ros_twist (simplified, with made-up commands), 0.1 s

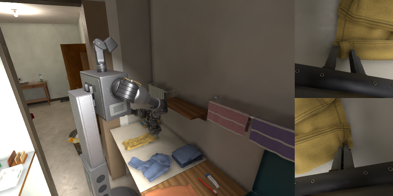R 513 -4 23, 25 8 -96, 94 -26 22, 3. L 543 119 20, -1 -4 -100, -97 24 0, 28. Base. Camera -330 -919 874, 60 73 -33, 76 -64 -5

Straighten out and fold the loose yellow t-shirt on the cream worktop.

right_twist: {linear: {x: 0.000, y: 0.000, z: 0.000}, angular: {x: 0.00, y: 0.00, z: 0.00}}
right_gripper: {position: 0.006}
left_twist: {linear: {x: 0.002, y: 0.001, z: -0.007}, angular: {x: 0.00, y: 0.00, z: 0.00}}
left_gripper: {position: 0.028}
cmd_vel: {linear: {x: 0.000, y: 0.000}, angular: {z: 0.00}}
